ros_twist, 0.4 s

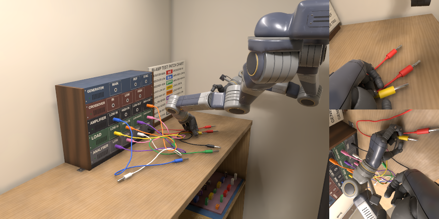R 454 -147 1030, 17 95 27, 17 24 -96, 12, tips 17 28 107, 17 66 108, 7 44 74, -10 41 66, -21 39 59. L 508 -137 822, -38 -22 -90, -50 87 0, 11, tips 18 -28 107, 17 -66 107, 7 -43 74, -10 -40 66, -21 -39 59. Base. Camera -133 907 1311, 61 -74 -28, -78 -63 -1

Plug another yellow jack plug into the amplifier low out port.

right_twist: {linear: {x: 0.000, y: 0.000, z: 0.000}, angular: {x: 0.00, y: 0.00, z: 0.00}}
right_gripper: {position: 0.013}
right_thumb: {thumb_x: 0.000, thumb_y: 0.000, thumb_z: 0.000}
right_index: {index_x: 0.000, index_y: 0.000, index_z: 0.000}
right_middle: {middle_x: 0.000, middle_y: 0.000, middle_z: 0.000}
right_ring: {ring_x: 0.000, ring_y: 0.000, ring_z: 0.000}
right_little: {little_x: 0.000, little_y: 0.000, little_z: 0.000}
left_twist: {linear: {x: -0.015, y: 0.024, z: -0.009}, angular: {x: 0.00, y: 0.00, z: 0.00}}
left_gripper: {position: 0.011}
left_thumb: {thumb_x: 0.000, thumb_y: 0.000, thumb_z: 0.000}
left_index: {index_x: 0.000, index_y: 0.000, index_z: 0.000}
left_middle: {middle_x: 0.000, middle_y: 0.000, middle_z: 0.000}
left_ring: {ring_x: 0.000, ring_y: 0.000, ring_z: 0.000}
left_little: {little_x: 0.000, little_y: 0.000, little_z: 0.000}
cmd_vel: {linear: {x: 0.000, y: 0.000}, angular: {z: 0.000}}
